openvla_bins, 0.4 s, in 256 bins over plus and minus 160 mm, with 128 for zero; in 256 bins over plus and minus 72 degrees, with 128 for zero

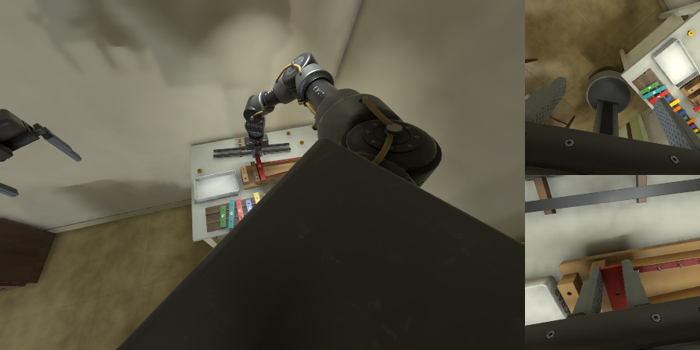R -30 -107 929, 0 54 84, 97 -19 13, 24. L -473 -6 378, 0 54 84, 66 -63 41, 110. Base. Head -49 57. Camera 818, 0 -54 -84

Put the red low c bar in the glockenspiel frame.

130 136 142 128 128 128 0 128 128 128 128 128 128 255 128 128 128 128 128
